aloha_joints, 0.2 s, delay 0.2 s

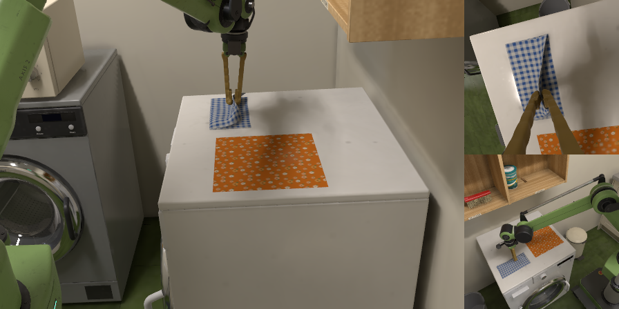R joints -58 41 119 3 92 -33, 477 706 901, -7 0 -100, 100 1 -7, 2. Torso joints 180. Camera 501 -600 1414, -2 89 -46, 100 0 -5
[-1.007, 0.721, 2.069, 0.044, 1.597, -0.569, 0.02, 0.180]

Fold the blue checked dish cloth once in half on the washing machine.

[-1.099, 0.636, 2.107, -0.174, 1.482, -0.470, 0.00, 0.180]
